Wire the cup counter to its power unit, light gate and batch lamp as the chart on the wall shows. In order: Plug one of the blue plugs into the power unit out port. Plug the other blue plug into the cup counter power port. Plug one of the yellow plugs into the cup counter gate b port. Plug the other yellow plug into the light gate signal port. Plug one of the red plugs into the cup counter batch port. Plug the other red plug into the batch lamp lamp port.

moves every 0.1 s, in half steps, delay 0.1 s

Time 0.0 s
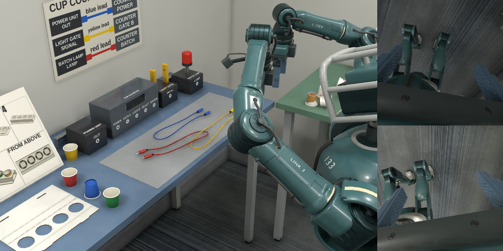C529 R571661621501600498534501594110e642633630 L545657555499600500531501595110e533635490

hold
R500494500 L500494500
R500480500e500482500 L500480500e500482500
R500464500e500464500 L500464500e500464500
R500454500e500454500 L500454500e502456501
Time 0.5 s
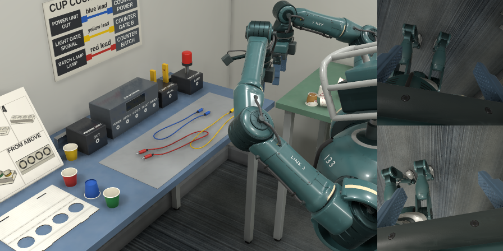C529 R571658621501600498534501594110e642632630 L545654555499600500531501595110e534634491

R500452500e499454497 L500452500e504456501
R500454500e499456497 L500454500e502456501
R500464500e501462503 L502464501e498462499
R500480500e503472505 L500480500e492472498
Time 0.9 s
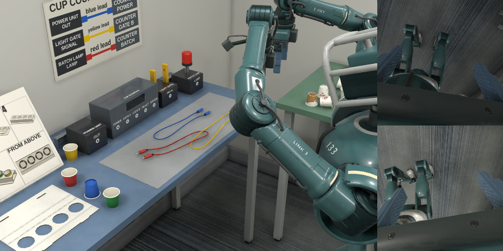C529 R571648621501600499534501594110e641622629 L545644555499600500531501595110e534624491

hold
hold
hold
hold
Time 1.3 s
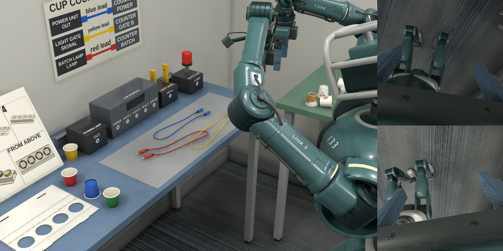C529 R571647621501600498534501594110e642618630 L545642555499600500531501595110e533620490

hold
B501499499
B505496497
B510491494
B516485491
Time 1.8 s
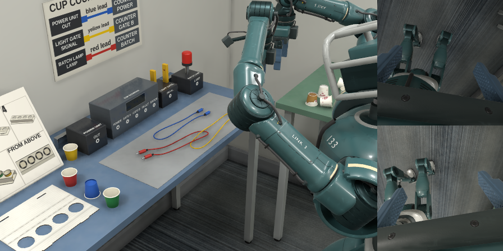C529 R571646621501600499534501594110e642618631 L545642555498600500531501595110e533620492

B521480488
B526477485
B529473482
B533469480
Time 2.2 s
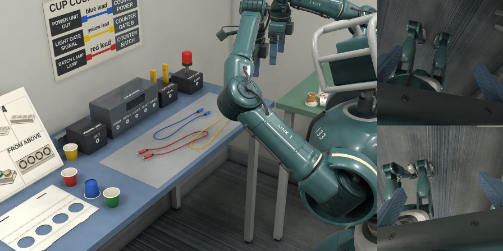C529 R570646634500600499537501593110e640618640 L541642569498600500535501594110e526620505

L501500503 B536466479
B538465478
B539464477
B540462476
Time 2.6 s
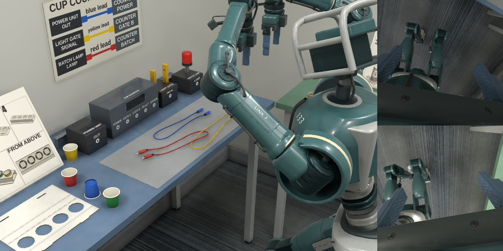C529 R568647656500600498543501590110e639618658 L535642593499600500541501591110e517620530

B540462475
B539463476
B538465477
B536467479
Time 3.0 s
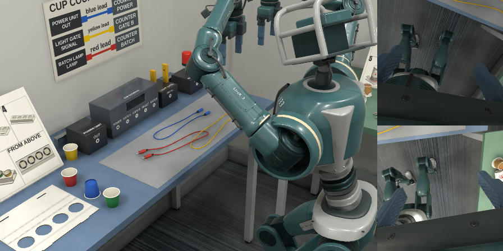C529 R568646681500600498550501587110e639618677 L531642621499600500547501588110e508620559

B532469480
B529472482
B526476484
B522481487
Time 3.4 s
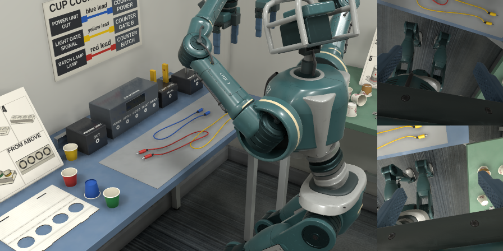C529 R570646702500600498555501583110e640618694 L529642644498600500553501585110e502620584

B517485490
B511489494
B506494497
hold
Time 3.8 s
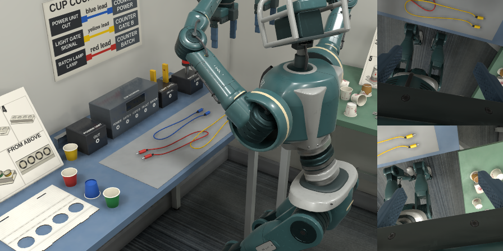C529 R571647713500600498558501582110e641618702 L528642656499600500555501583110e499620597

hold
hold
hold
hold
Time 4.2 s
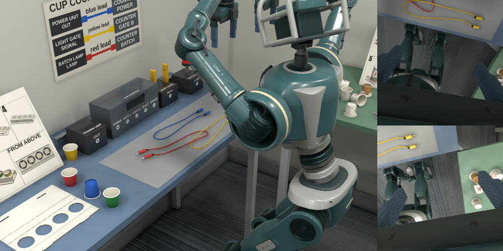C529 R571646713500600498558501582110e641618703 L528642656499600500555501583110e499620598

hold
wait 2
L504502501501500496500
L511506504501500492500
L519510506501498485500
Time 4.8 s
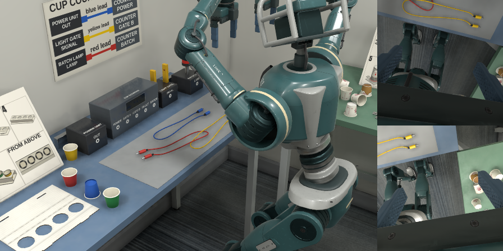C529 R571646713500600498558501582110e641618703 L529642657500600501555499583110e499621598

L528512511500496481500e497508503
L535512514500496475500
L544510514500494466500e492514506
L552510515499492460500
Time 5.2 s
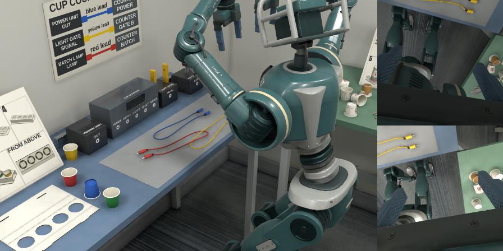C529 R571646713500600498558501582110e641618703 L536645659517599501552490585110e498623599

L558506515496488454500e487522506
L564498517493486449500
L565488519491484444500e485528508
L567478522486480439500e485530508
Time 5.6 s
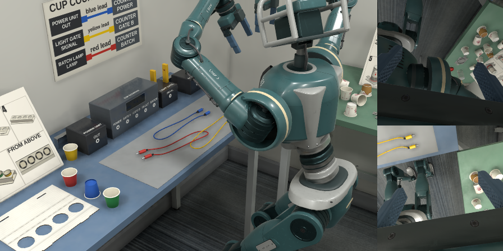C529 R571646713500600498558501582110e641618703 L550645663551586500538477590110e495628601

L564466523482476433500e483536507
L556454527475474429500e483542507
L543440535468472424500e484544510
L529430545459470419500e485548508
